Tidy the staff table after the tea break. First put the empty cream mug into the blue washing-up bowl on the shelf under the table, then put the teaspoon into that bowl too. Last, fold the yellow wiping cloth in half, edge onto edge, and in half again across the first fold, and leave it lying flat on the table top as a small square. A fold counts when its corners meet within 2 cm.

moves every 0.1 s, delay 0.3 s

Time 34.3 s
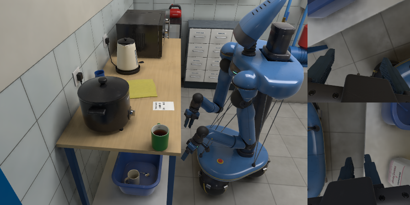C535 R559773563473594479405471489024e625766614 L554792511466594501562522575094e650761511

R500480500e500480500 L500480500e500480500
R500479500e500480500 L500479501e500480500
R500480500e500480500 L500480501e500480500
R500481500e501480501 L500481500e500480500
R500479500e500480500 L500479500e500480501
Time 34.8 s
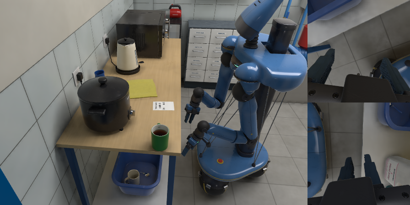C535 R559761563473594479405471489024e625754614 L554781511466594501562522575094e650750511

R500479500e500480500 L500479500e500480501
R500480500e501480500 L500480500e500480501
R500481500e501480501 L500481500e501480501
R500481500e501480501 L500481500e501480500
R500483500e502480502 L500483500e501480500
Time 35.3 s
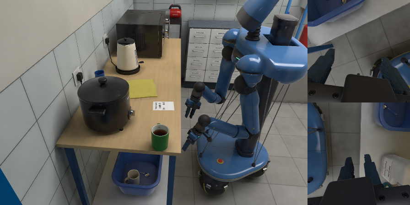C535 R559750563473594479405471489024e625743614 L554770511466594501562522575094e650738511

R500486500e503481503 L500486500e502480500
R500490500e502487502 L500490500e502486501
R500495500e501494501 L500495500e501494501
L500498500
hold
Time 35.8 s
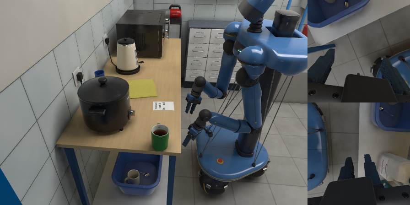C535 R559740563473594479405470489024e626732615 L554761511466594501562522575094e651727511

hold
hold
R500498500 L500497500
R500494500e500495500 L500494500e500495500
R500490500e501490501 L500491500e500490500
R500487500e501487501 L500487500e500486500
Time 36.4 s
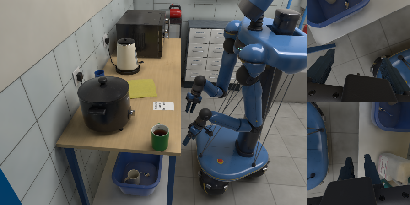C535 R559739563473594479405471489024e626731615 L554759511466594501562522575094e651725511

R501484500e501484501 L500483500e500484500
R500480500e500481500 L500480500e500481500
R500477500e499480499 L500477500e500480500
R500474500e497479498 L500474500e498480500
R500475500e498479498 L500475500e499480500
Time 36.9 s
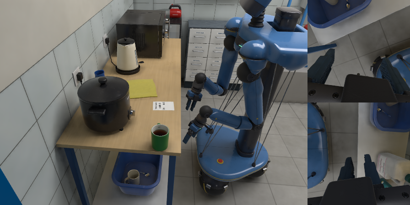C535 R559733562473594479405470489024e626725615 L554753511466594501562522575094e651720511

R500478500e500480500 L500479500e500480500
R500480500e501480500 L500480500e501480500
R500480500e501480500 L500480500e501480500
R500479500e500480500 L500479500e500480500
R500478500e500480500 L500479500e500480500
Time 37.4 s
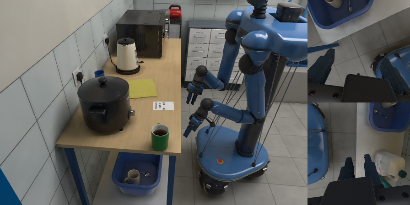C535 R559720563473594479405471489024e625713614 L554740511466594501562522575094e650709511

R500480500e501480500 L500480500e501479500
R500480500e500480500 L500479500e501479500
R500480500e501480500 L501479500e501480500
R500480500e501480500 L500480500e501480500
R500479500e500480500 L500480500e500480500
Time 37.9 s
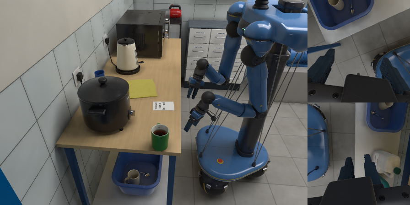C535 R559709563473594479405471489024e625702614 L554729511466594501562522575094e650697511

R500479500e500480500 L500480500e500480500
R500481500e501480501 L500480500e500480500
R500480500e501480500 L500479500e500480500
R500480500e500480500 L500480500e500480500
R500479500e500480500 L500480500e500480500
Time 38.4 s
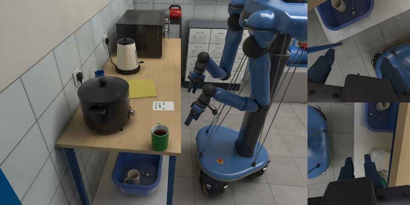C535 R559698563473594479405471489024e625691614 L554718511466594501562522575094e650686511

R500479500e500480500 L500479500e500480500
R500480500e501480501 L500480500e500480500
R500479500e500480500 L500479500e500480500
R500479500e500480500 L500479500e500480500
R500480500e501480501 L500481500e501480500
